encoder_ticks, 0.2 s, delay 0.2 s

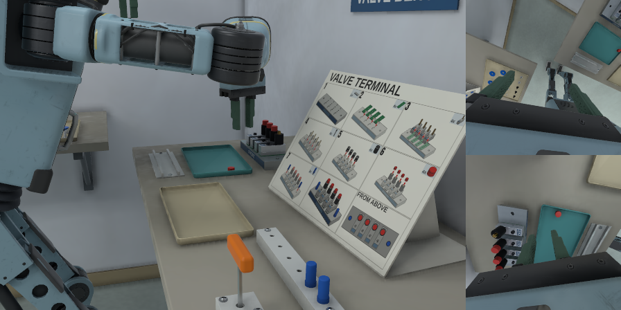R joints 103 35 -82 101 -98 93 -35, 492 -151 121, 0 0 -100, -98 -19 0, 31. L joints 10 127 45 121 -45 92 -129, 330 279 391, 0 0 -100, 0 -100 0, 110. Torso joints 443. Base. Camera -52 -1196 381, 42 86 -28, 90 -44 -1
3215,2445,1112,3202,937,3112,1645,31,2159,3497,2558,3424,1540,3093,579,110,443,0,0,2048

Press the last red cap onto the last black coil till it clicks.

3148,2505,1103,3302,884,3081,1955,30,2159,3498,2558,3423,1539,3093,579,110,443,0,0,2048
